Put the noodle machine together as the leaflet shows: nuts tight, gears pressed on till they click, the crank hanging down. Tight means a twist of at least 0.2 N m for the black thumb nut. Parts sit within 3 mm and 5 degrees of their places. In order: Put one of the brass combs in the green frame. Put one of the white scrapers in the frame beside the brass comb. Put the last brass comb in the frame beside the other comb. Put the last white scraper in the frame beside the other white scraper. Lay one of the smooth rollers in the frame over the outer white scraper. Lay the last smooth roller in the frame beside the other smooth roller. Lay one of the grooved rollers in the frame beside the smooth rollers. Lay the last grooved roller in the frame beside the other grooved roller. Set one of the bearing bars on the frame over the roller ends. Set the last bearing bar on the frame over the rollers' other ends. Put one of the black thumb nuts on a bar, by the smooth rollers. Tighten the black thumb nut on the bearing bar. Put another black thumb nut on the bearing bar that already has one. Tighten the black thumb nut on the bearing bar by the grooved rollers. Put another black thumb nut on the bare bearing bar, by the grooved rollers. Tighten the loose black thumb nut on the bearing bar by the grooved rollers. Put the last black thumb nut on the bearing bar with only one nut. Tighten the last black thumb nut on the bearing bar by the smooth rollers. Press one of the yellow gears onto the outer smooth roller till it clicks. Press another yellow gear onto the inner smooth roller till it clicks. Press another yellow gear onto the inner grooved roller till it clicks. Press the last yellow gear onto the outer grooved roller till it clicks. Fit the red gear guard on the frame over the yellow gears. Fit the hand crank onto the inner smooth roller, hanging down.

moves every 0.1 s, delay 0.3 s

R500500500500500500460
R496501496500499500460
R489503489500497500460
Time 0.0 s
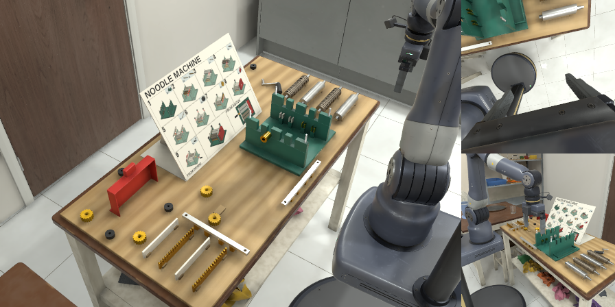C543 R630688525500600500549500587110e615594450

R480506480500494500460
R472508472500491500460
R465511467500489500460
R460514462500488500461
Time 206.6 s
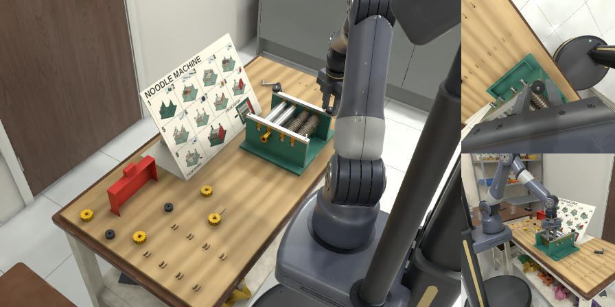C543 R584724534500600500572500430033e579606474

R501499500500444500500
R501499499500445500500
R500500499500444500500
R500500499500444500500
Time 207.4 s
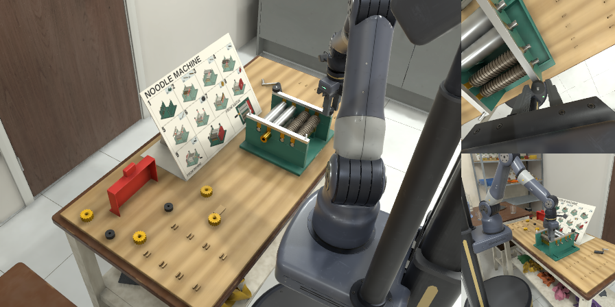C543 R585724534500600500561500580033e579606474

R500500500500444500500
R500500500500445500500
R500500500500449500500
R500500499500458500500
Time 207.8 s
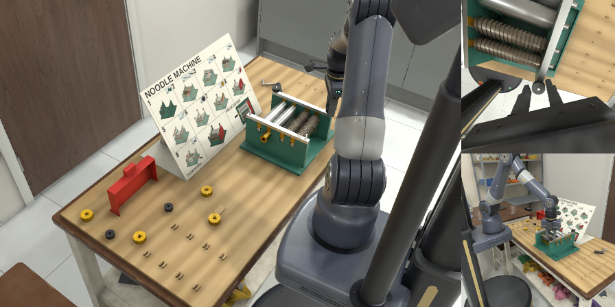C543 R585724534500600500480500598033e579606474

R500499499500469500500
R500499500500481500468
R500499500500492500500
hold
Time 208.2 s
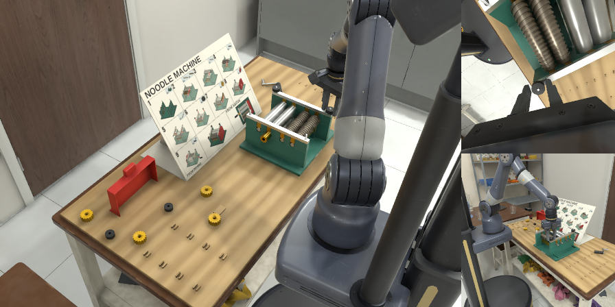C543 R585724534500600500423500564032e579606474

R500500499
R500500499501509500500
R500500499501524500500
R500500499500539500500
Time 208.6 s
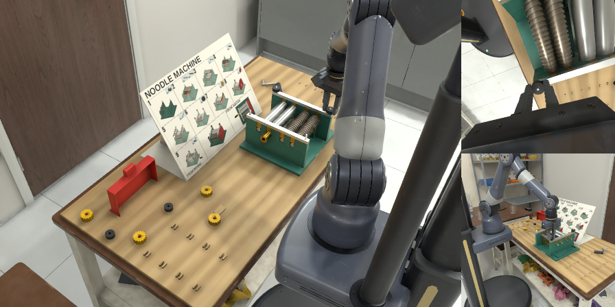C543 R585724535500600500421500561024e579606474

R499500499500548500500
R499500499500552500500
R500499499500553500500
R500499499500554500500
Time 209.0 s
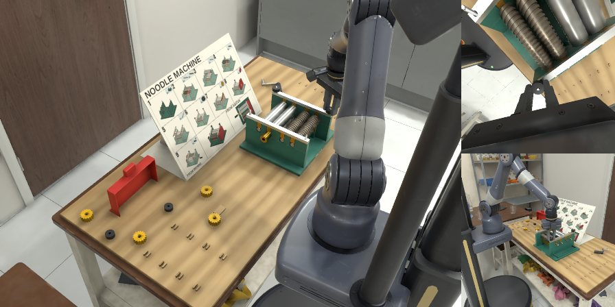C543 R585724534500600500462500593024e579606474

R499500499500554500500
R499500499500554500500
R500500499500553500500
R500500499500554500500
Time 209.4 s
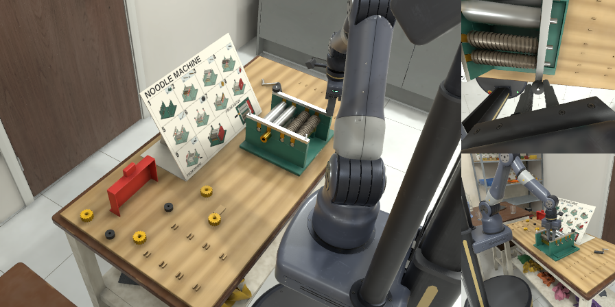C543 R585724534500600500541500591024e579606474

R500500499500554500500
R500500499500553500500
R499499499500554500500
R500499499500555500500
